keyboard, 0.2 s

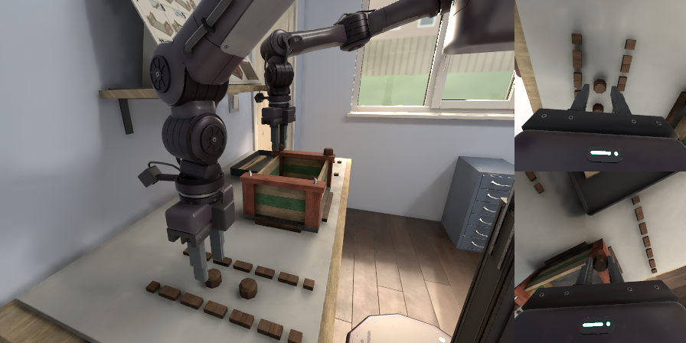R 63 184 736, 0 100 0, 68 0 73, 26. L -85 272 317, 0 100 -1, 37 1 93, 40. Camera 323, -1 34 94, 100 3 0

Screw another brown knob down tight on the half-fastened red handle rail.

R> a1 w2 x26 L> r2
